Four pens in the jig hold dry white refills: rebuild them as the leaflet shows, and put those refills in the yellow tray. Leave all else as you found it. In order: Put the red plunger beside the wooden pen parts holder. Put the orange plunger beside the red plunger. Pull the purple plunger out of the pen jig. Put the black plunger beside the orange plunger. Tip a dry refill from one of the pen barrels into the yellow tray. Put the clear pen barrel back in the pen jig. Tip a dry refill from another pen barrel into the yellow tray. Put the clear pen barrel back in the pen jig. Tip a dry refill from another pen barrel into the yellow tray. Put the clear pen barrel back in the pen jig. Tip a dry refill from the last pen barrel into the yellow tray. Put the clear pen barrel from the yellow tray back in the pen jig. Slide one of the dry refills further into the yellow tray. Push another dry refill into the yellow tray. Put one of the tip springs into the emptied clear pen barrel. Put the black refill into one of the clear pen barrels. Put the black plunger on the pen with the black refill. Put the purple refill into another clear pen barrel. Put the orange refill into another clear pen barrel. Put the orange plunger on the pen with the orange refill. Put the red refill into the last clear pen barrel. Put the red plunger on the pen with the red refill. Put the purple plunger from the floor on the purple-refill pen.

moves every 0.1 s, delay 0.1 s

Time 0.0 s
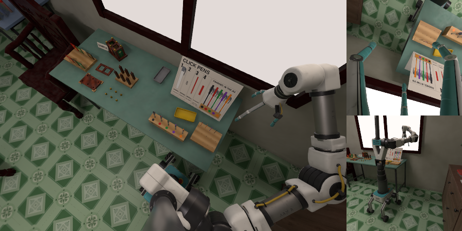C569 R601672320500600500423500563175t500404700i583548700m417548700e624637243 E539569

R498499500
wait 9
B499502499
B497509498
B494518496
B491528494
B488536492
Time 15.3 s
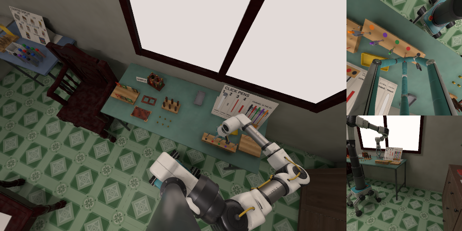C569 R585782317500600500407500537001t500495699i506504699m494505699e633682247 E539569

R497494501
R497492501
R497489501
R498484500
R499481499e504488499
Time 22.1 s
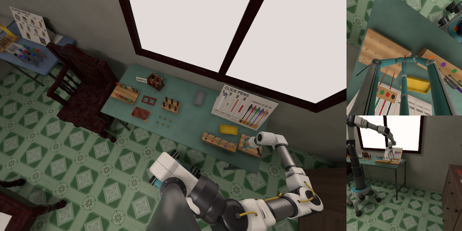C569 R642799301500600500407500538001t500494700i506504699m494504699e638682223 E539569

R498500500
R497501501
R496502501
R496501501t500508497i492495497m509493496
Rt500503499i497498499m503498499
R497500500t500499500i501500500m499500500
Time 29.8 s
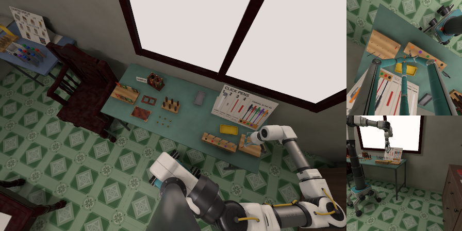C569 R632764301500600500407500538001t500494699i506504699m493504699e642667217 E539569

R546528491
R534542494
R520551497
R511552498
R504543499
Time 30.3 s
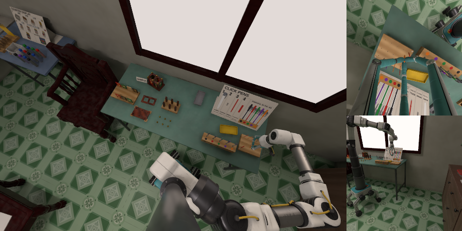C569 R648779298499600500407500538001t500494699i506504699m493504699e640671216 E539569

R500532499
R499518500
R498509500
hold
Ri488493494m513494495
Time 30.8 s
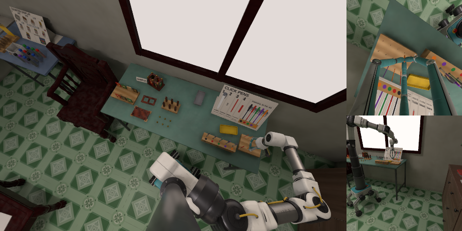C569 R649790298500600500407500538001t500494699i506504699m493504699e639678219 E539569

hold
hold
R499504499
R499510499
R499514499t500505499i492495497m508494497
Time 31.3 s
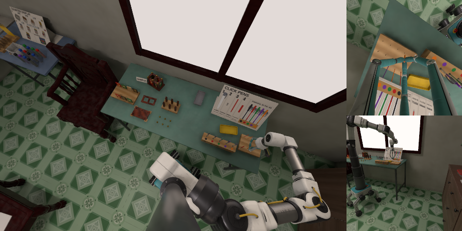C569 R649791298500600500407500538001t500494699i506504699m494505699e639678219 E539569

R499514500
R498511500t500506498
R498508500
R498506500
R499505500
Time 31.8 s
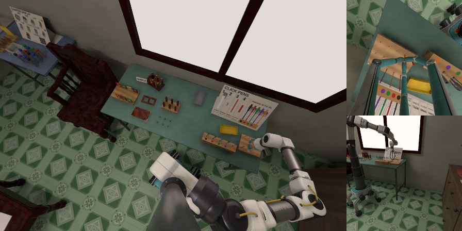C569 R649797298500600500407500538002t500493700i506504699m493504699e638681220 E539569

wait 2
Rt500507497i490495496m510494495
Rt500508497i489494496m512494495
Rt500509497i488493495m513493495
hold
R498498500m512493495
R498493500e502494500
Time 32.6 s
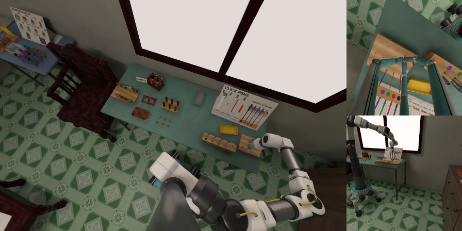C569 R650798298500600500407500538001t500494699i506504699m494504699e638682221 E539569

R498486500e503491497
R499478500
R499479499
R499484500
hold
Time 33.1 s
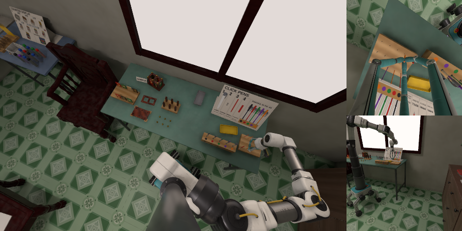C569 R650792298500600500407500538001t500494699i506504699m494504699e639678219 E539569

R498497500
R498499500
hold
hold
R500504500
R500509500
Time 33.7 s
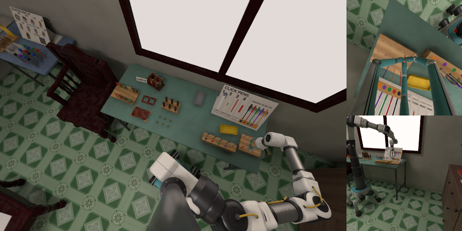C569 R649791298500600500407500538001t500494699i506504699m494504699e639677219 E539569

R500513500
R499514500
R498511500
R498508500
R499506500
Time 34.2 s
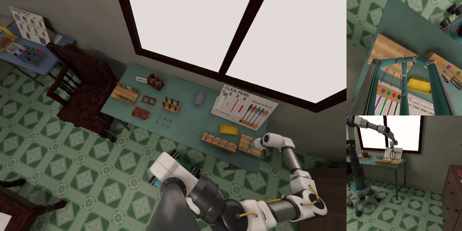C569 R650796298500600500407500538001t500494699i506504699m494504699e638680221 E539569

R499505500
hold
hold
hold
R498500499
R497500499
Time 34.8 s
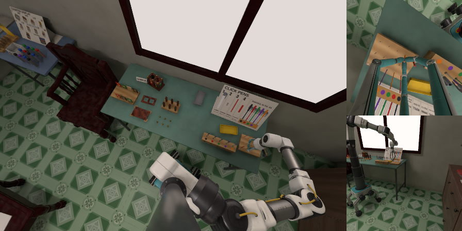C569 R650798298500600500407500538001t500494699i506504699m494504699e638681221 E539569

R496501499
R496501499t500507497i491495496m509494496
Rt500502499i497498499m503498499
Rt500499500i501500500m499500500
R498499500t500499500i501501500m499501500
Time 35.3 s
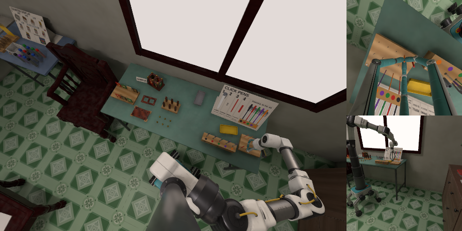C569 R649799298500600500408500538003t500493699i507504699m493504699e638681221 E539569

Rt500498500i502501500m499501500
Rt500498500i502501500m498501500
Rt500494500i505503500m495503500
Rt500492500i506503500m494503500
hold
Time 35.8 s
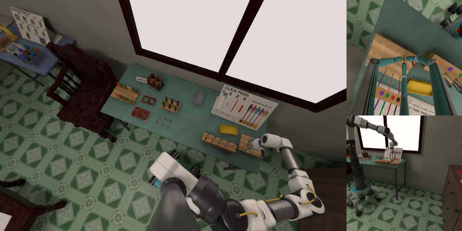C569 R649799298500600500407500538013t500487700i511507699m489507700e638681221 E539569

hold
R499497500t500498500i502501500m498501500
R499487500t500498500i502501500m498502500
R498475500t500498500m498501500
R494458501
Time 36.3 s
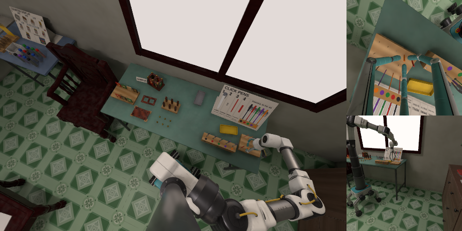C569 R649798298500600500407500538024t500481700i516509699m484509700e638681221 E539569

R488448502
R477444506
R464449509
R451462512e503485505
R442475514
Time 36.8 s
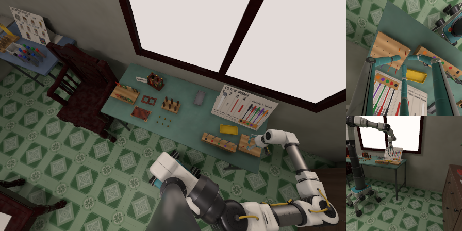C569 R641777300501600501408500538025t500481700i516509699m483509700e640673217 E539569

R438487515
R437495516
R440501515
R445507513
R459514510
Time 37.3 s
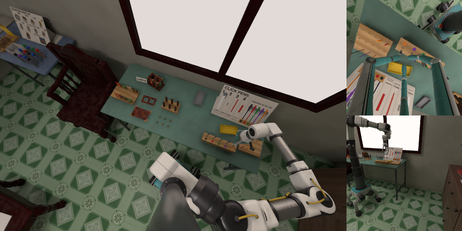C569 R616774306501600500408501538025t500481700i516509699m483509700e640672225 E539569

R473520506
R487521502
R495518500
R498511499
hold
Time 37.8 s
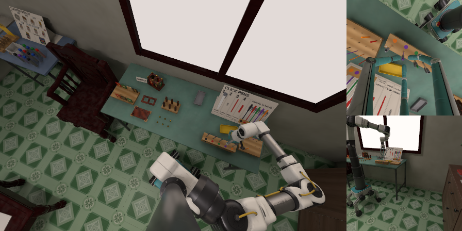C569 R608781308500600500407500538025t500481700i516509699m483509700e638677231 E539569

hold
Rt500503500i498499500m503499500
R499499500t500505500i497498500m505497500
Rt500505500i497498500
Rt500505500i497498501m505497500
